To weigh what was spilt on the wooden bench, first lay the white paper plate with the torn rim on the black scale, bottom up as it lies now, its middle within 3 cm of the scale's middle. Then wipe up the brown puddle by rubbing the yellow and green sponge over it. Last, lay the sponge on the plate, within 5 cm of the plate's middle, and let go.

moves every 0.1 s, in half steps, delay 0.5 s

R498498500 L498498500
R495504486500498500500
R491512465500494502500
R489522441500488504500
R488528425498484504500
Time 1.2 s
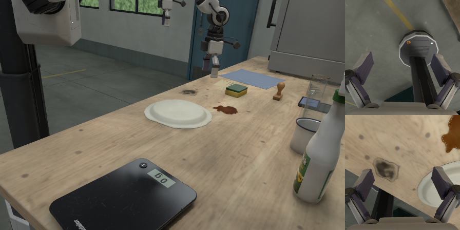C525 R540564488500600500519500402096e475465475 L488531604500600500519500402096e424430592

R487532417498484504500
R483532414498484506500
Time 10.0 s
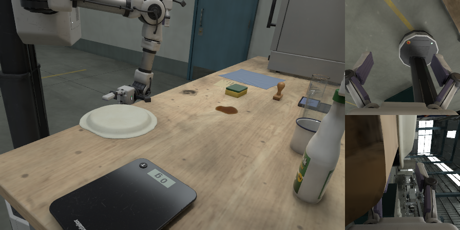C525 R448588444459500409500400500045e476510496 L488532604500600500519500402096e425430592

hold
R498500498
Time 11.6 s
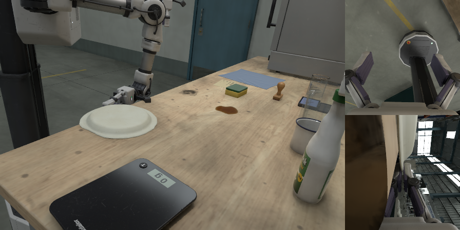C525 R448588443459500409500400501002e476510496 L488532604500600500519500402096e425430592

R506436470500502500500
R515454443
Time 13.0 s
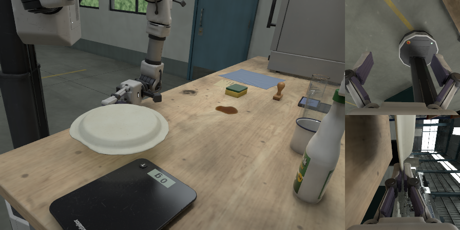C525 R459571404455505411498400495002e483490450 L488531604500600500519500402096e425430592

R528506404502500498500
R523506420
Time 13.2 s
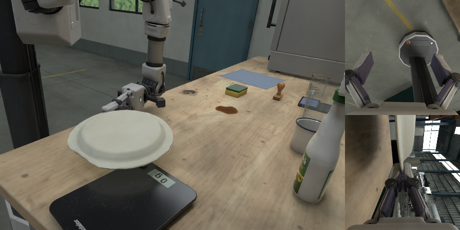C525 R462571393454506411498400494002e481489437 L488531604500600500519500402096e425430592

R517504437
R509500467500498500500
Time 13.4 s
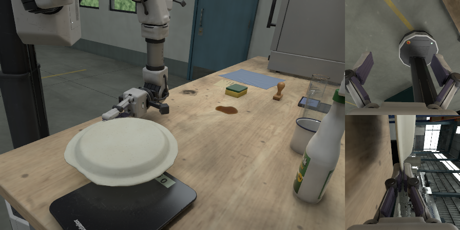C525 R466572380453508412497400493002e476490422 L488531604500600500519500402096e425430592

R501498490
hold
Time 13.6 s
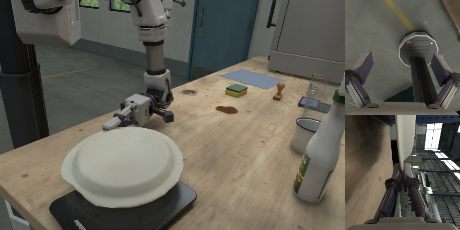C525 R468572373452509413496400492002e474491418 L488531604500600500519500402096e425430592

hold
hold
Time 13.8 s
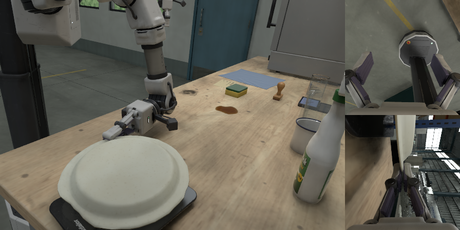C525 R471573364452509413496400492002e472493413 L488531604500600500519500402096e425430592

hold
hold
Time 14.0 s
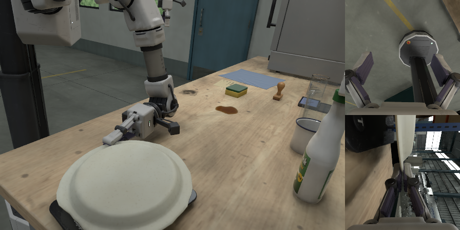C525 R472573362452509413496400491002e471494411 L488531604500600500519500402096e425430592

R498496502
R498496504
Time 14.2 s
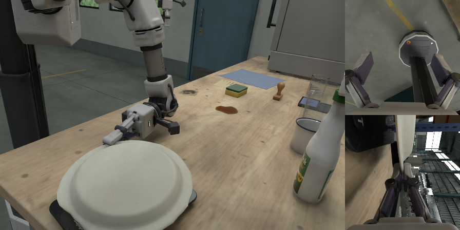C525 R471573362453509412496400491002e471494411 L488531604500600500519500402096e425430592

hold
R498496502
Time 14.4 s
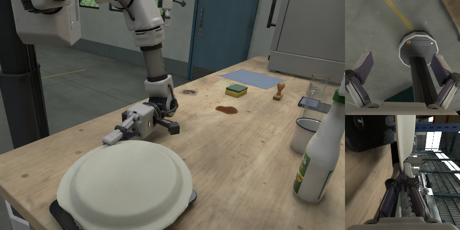C525 R471573362453509412496400491002e471494411 L488531604500600500519500402096e425430592

hold
hold
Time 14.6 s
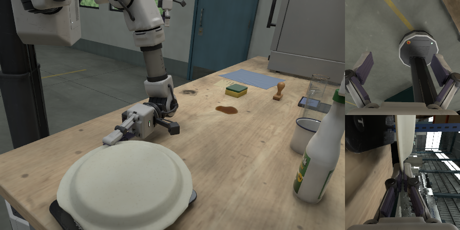C525 R471573362453509412496400491002e471494411 L488531604500600500519500402096e425430592

R498506502
R500514502498500498500
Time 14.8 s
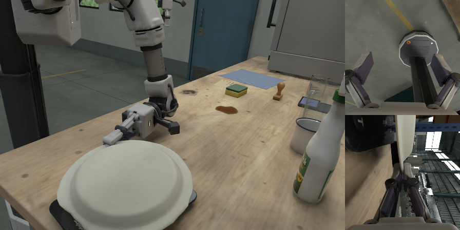C525 R472573362453509412496400491002e471494411 L488531604500600500519500402096e425430592

R500516502
R500514502
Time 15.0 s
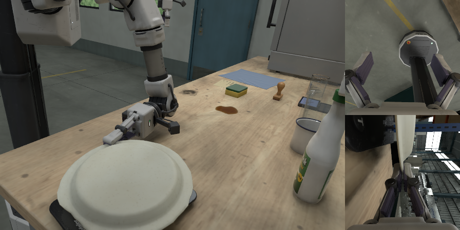C525 R472573362453509412496400491002e471494411 L488531604500600500519500402096e425430592

R498508502
hold
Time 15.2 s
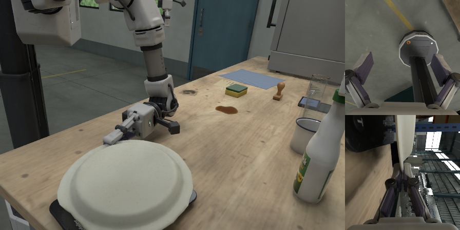C525 R472573362453509412496400491002e471494411 L488531604500600500519500402096e425430592

hold
hold
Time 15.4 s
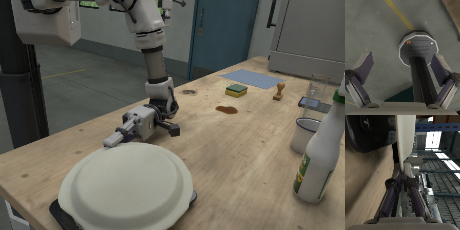C525 R472575362453509412496400492002e471496412 L488531604500600500519500402096e425430592

hold
R498498502500500500540
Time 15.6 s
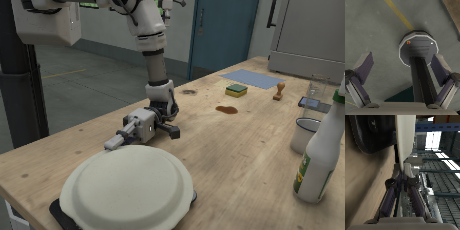C525 R472577362453509412496400492002e472498413 L488531604500600500519500402096e425430592

R498498502500500500540
R498496502500500500540
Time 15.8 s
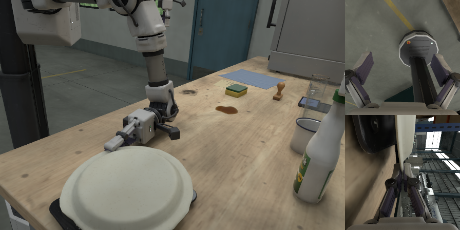C525 R472577362453509412496400492002e472498413 L488531604500600500519500402096e425430592

R498496500500500500528
hold
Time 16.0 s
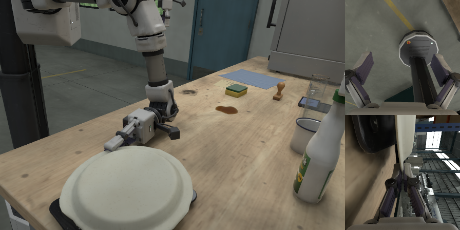C525 R472577362453509412496400492002e472498413 L488531604500600500519500402096e425430592

hold
R498498506
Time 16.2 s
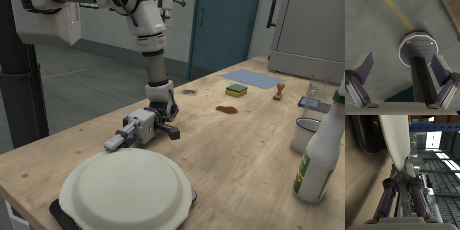C525 R472577362453509412496400492018e472498413 L488531604500600500519500402096e425430592

R498498524
R497496542
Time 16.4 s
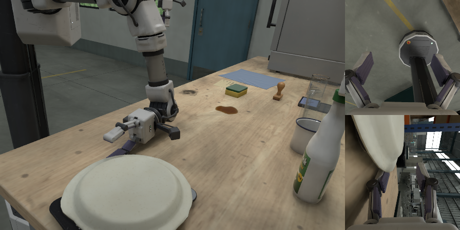C525 R472577362453509412496400492052e472498413 L488531604500600500519500402096e425430592

R498484546
R501470540
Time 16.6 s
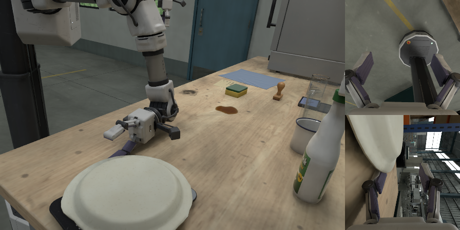C525 R472577362453509412496400492058e472497413 L488531604500600500519500402096e425430592

R511462539506496498500
R521464540512490497500
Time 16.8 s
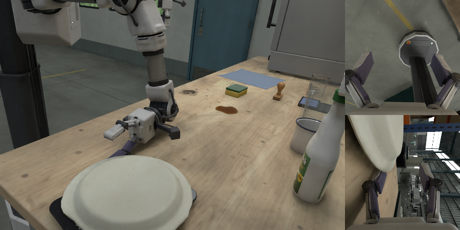C525 R472577362453509412496400492057e472497413 L488531604500600500519500402096e425430592

R536476553520482498500
R549492566524476498500
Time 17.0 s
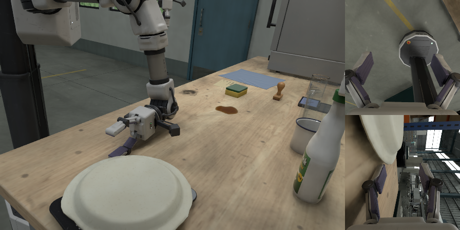C525 R472577367453509412496400492058e474497416 L488531604500600500519500402096e425430592

R556498575528474496500
R558500577530476496500
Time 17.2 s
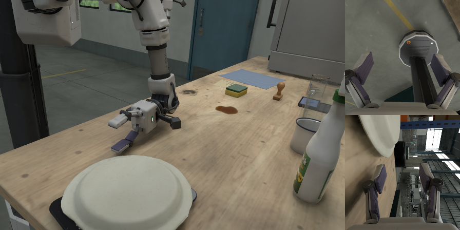C525 R473574371453510412496400491058e474494418 L488532604500600500519500402096e425430592

R556500577530476496500
R554502575530474496500
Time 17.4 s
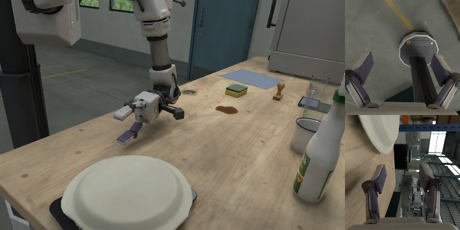C525 R477570377460518410495402483058e475486421 L488531604500600500519500402096e425430592

R556502575531472494500
R556500575531474494500
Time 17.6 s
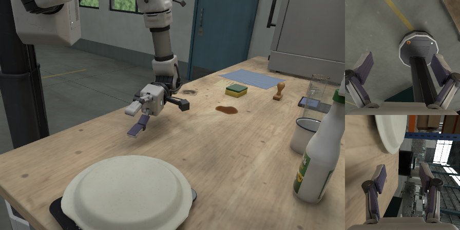C525 R483570384469526409496404473058e476481427 L488531604500600500519500402096e425430592

R556500577530474496500
R558500577530474496500
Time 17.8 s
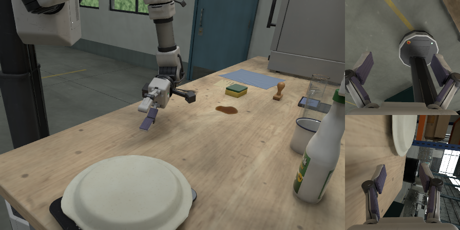C525 R489570392477536410498407463058e477476433 L488532604500600500519500402096e425430592

R560500577533474495500
R558500577533474495500
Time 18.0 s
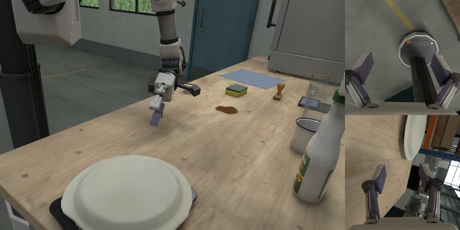C525 R495571400486546412501411454058e477472439 L488531604500600500519500402096e425430592

R558500577532472497500
R556502577530472496500
